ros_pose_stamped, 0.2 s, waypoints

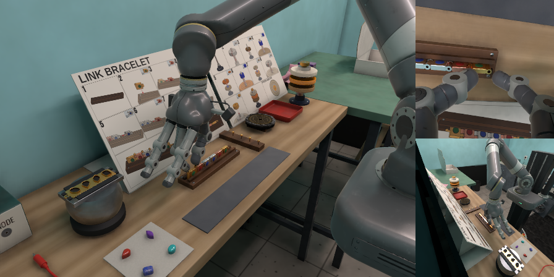R 504 122 66, -1 10 -99, -9 99 10, 16, tips 0 -20 175, 30 123 159, 0 20 178, -30 122 159. Camera 78 600 473, 54 -69 -48, -79 -61 0
pose: {position: {x: 0.5040, y: 0.1220, z: 0.0657}, orientation: {x: 0.044, y: -0.998, z: -0.050, w: 0.001}}
gripper: {position: 0.0164}
thumb: {thumb_x: 0.0000, thumb_y: -0.0202, thumb_z: 0.1748}
index: {index_x: 0.0303, index_y: 0.1227, index_z: 0.1588}
middle: {middle_x: 0.0000, middle_y: 0.0196, middle_z: 0.1783}
ring: {ring_x: -0.0303, ring_y: 0.1223, ring_z: 0.1592}

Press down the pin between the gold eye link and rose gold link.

pose: {position: {x: 0.5033, y: 0.1226, z: 0.0576}, orientation: {x: 0.044, y: -0.998, z: -0.053, w: 0.002}}
gripper: {position: 0.0184}
thumb: {thumb_x: 0.0000, thumb_y: -0.0226, thumb_z: 0.1755}
index: {index_x: 0.0303, index_y: 0.1254, index_z: 0.1562}
middle: {middle_x: 0.0000, middle_y: 0.0191, middle_z: 0.1783}
ring: {ring_x: -0.0303, ring_y: 0.1249, ring_z: 0.1567}
